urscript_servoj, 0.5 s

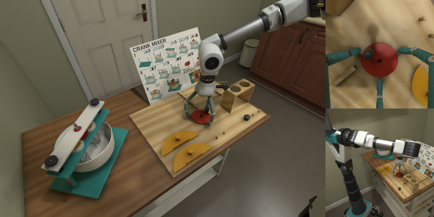R joints 41 87 -71 110 -103 63 125, 330 -427 27, 0 0 -100, 16 99 0, 99, tips 0 -56 199, 48 28 199, -48 28 200. Torso joints 490. Base. Camera 216 132 616, 35 -62 -70, -89 -45 -5
servoj([0.7201, 1.5248, -1.2424, 1.9118, -1.8025, 1.0916, 2.1741])
rq_move(111)
set_thumb([0.000, -0.056, 0.199])
set_index([0.048, 0.028, 0.199])
set_middle([-0.048, 0.028, 0.200])
set_torso([0.490])
set_base([0.000, 0.000, 0.0000])

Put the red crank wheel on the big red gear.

servoj([0.7130, 1.5166, -1.2465, 1.9027, -1.8116, 1.0807, 2.1760])
rq_move(156)
set_thumb([0.000, -0.036, 0.198])
set_index([0.025, 0.015, 0.197])
set_middle([-0.026, 0.016, 0.197])
set_base([0.000, 0.000, 0.0003])
